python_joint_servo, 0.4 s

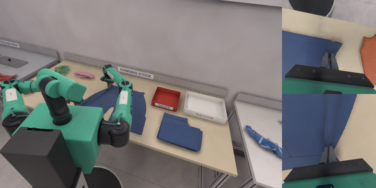R joints 88 1 -93 36 -89 86 -129, 787 -35 20, 0 1 -100, 27 96 0, 4. L joints 88 44 -93 122 -95 87 -117, 473 158 26, 1 0 -100, 27 96 1, 7. Torso joints 531. Base. Camera -387 -337 901, 78 -1 -62, 4 -100 7
right.servo_j([1.533, 0.011, -1.624, 0.627, -1.546, 1.503, -2.248])
right.gripper.move(0.004)
left.servo_j([1.535, 0.767, -1.630, 2.132, -1.655, 1.514, -2.050])
left.gripper.move(0.007)
torso.move(0.531)
base.move(0.000, 0.000, 0.000)

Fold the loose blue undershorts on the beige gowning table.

right.servo_j([1.562, 0.046, -1.616, 0.685, -1.539, 1.529, -2.225])
right.gripper.move(0.000)
left.servo_j([1.592, 0.730, -1.579, 2.137, -1.571, 1.569, -2.011])
left.gripper.move(0.008)
